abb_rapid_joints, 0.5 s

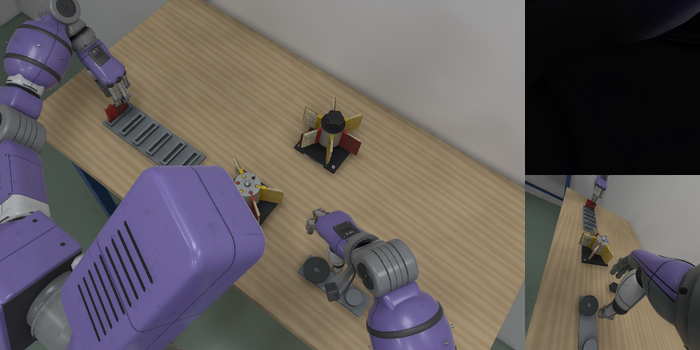R joints 95 58 -42 124 92 -80 1, 442 -141 1002, 1 2 -100, 51 86 2, 73, tips 15 3 125, 24 91 126, 6 91 125, -10 40 66. L joints 99 63 -42 49 102 -113 -99, 475 482 937, 1 -2 -100, 0 100 -2, 22, tips 15 -29 124, 23 -66 125, 6 -65 125, -10 -40 66. Torso joints 353. Base. Camera 115 -203 1852, 39 26 -88, 60 -80 3
T_ROB_R: MoveAbsJ [95.4,58.3,-41.7,124.1,92.0,-80.3,1.0], vmax, fine, tool0;
T_ROB_R: g_MoveTo 73.3;
T_ROB_R: Set_thumb [14.9,3.0,124.7];
T_ROB_R: Set_index [23.8,91.3,125.5];
T_ROB_R: Set_middle [6.4,91.3,125.2];
T_ROB_R: Set_ring [-10.1,40.3,66.3];
T_ROB_L: MoveAbsJ [99.0,63.1,-41.6,49.3,102.3,-113.4,-98.5], vmax, fine, tool0;
T_ROB_L: g_MoveTo 21.6;
T_ROB_L: Set_thumb [15.4,-28.8,124.5];
T_ROB_L: Set_index [23.4,-65.7,125.4];
T_ROB_L: Set_middle [6.5,-65.0,125.2];
T_ROB_L: Set_ring [-9.9,-40.2,65.9];
Set_torso [353.3];
Set_base [0.0,0.0,0.0];

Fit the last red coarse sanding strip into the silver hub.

T_ROB_R: MoveAbsJ [95.2,58.3,-41.7,124.1,92.0,-80.2,1.0], vmax, fine, tool0;
T_ROB_R: g_MoveTo 73.5;
T_ROB_R: Set_thumb [15.0,2.7,124.7];
T_ROB_R: Set_index [23.7,91.0,124.8];
T_ROB_R: Set_middle [6.4,91.9,125.2];
T_ROB_R: Set_ring [-10.2,40.3,66.5];
T_ROB_L: MoveAbsJ [93.5,62.7,-42.2,48.9,102.3,-108.9,-102.2], vmax, fine, tool0;
T_ROB_L: g_MoveTo 21.7;
T_ROB_L: Set_index [23.4,-66.3,125.5];
T_ROB_L: Set_middle [6.5,-65.6,125.9];
T_ROB_L: Set_ring [-9.9,-40.3,65.7];
Set_base [0.1,0.1,0.0];
